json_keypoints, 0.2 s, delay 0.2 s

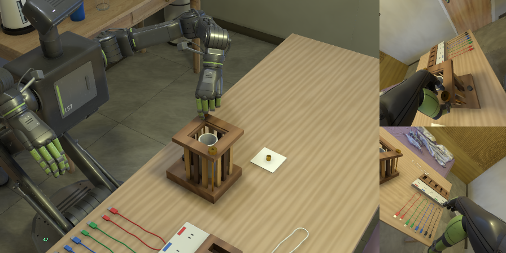R 368 -326 307, 0 0 -100, 100 0 0, 96, tips 15 -12 123, 21 106 124, 4 106 125, -13 107 122, -28 104 102. L 510 148 213, 0 1 -100, -38 92 1, 20, tips 15 -22 124, 15 -71 126, 6 -43 74, -10 -40 66, -21 -39 60. Base. Camera 1195 -808 1128, -47 61 -64, 80 59 -3
{"right": {"points": [368.0, -326.0, 426.7, 309.9, -325.7, 306.7, 425.9, -325.9, 306.7], "thumb": [15.0, -12.0, 123.1], "index": [21.1, 105.6, 124.2], "middle": [4.0, 106.2, 125.3], "ring": [-12.5, 106.7, 121.6], "little": [-28.1, 104.4, 102.2]}, "left": {"points": [509.8, 146.7, 333.4, 502.0, 166.0, 213.6, 517.3, 129.3, 213.2], "thumb": [15.3, -22.5, 124.1], "index": [15.0, -71.1, 125.7], "middle": [6.4, -43.5, 74.1], "ring": [-9.9, -40.2, 65.8], "little": [-21.4, -39.2, 59.8]}, "base": [0.0, 0.0, 0.000]}

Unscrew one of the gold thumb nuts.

{"right": {"points": [368.6, -326.6, 426.4, 310.5, -326.3, 306.4, 426.5, -326.5, 306.3]}, "left": {"points": [510.5, 146.2, 332.8, 517.2, 165.3, 212.9, 503.7, 128.2, 212.8], "thumb": [15.5, -22.5, 124.1], "index": [14.9, -70.8, 125.6], "middle": [6.4, -43.7, 74.2], "ring": [-9.9, -40.4, 65.4], "little": [-21.5, -38.6, 59.9]}}
